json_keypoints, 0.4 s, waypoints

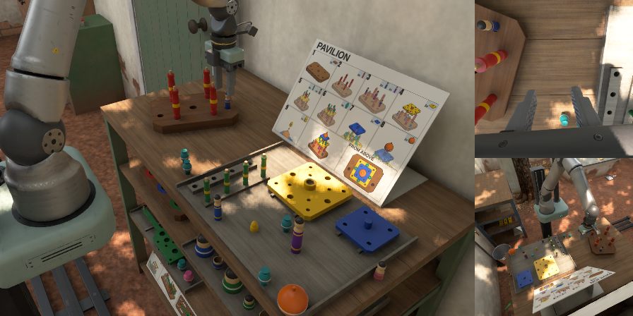R 537 112 1036, 0 0 -100, 9 -100 0, 44. Base. Camera -2 -743 1533, 46 67 -59, 83 -56 0
{"arm": {"points": [537.1, 112.4, 1156.4, 534.1, 144.4, 1036.5, 539.7, 80.5, 1036.4]}, "base": [0.0, 0.0, 0.000]}

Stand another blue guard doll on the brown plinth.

{"arm": {"points": [441.4, -18.5, 1158.5, 422.3, 9.5, 1038.5, 459.6, -47.6, 1038.6]}, "base": [-0.1, -0.2, 0.000]}
